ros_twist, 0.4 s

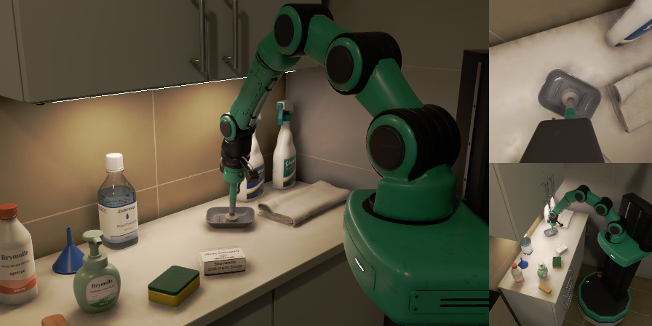R 341 -486 11, 6 -25 -97, -86 -51 8, 0. Camera 316 775 534, -1 -96 -28, -100 1 0

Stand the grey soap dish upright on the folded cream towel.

twist: {linear: {x: 0.002, y: -0.006, z: -0.002}, angular: {x: 0.00, y: 0.00, z: 0.00}}
gripper: {position: 0.000}
